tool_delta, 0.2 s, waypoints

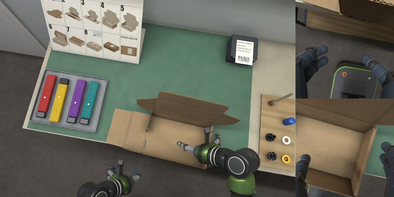R 204 882 62, -2 93 37, 99 -3 13, 126, tips 0 -74 146, 12 73 147, -12 73 147. L -85 957 -50, 3 95 30, 100 0 -9, 61, tips 0 39 146, 12 -39 146, -12 -38 147. Base. Camera 1760, 1 97 26, 100 -1 0

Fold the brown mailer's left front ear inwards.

R526478508503507492499t500500500i500501500m500501500 L500496501501502500501t500500500i500500500m500500500 B500500500
